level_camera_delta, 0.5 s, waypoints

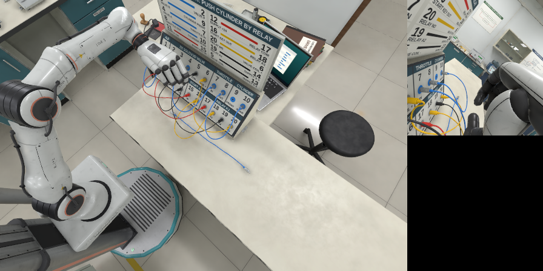R -125 634 472, 31 89 -33, 70 -45 -55, 8, tips 24 46 154, 25 88 156, 9 62 105, -14 57 94, -30 55 85. Base. Camera 892, -4 93 36, 100 5 0

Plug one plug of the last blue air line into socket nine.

R605511345526559495499t500500500i500500500m499500500r500501499l500500500 B500500500
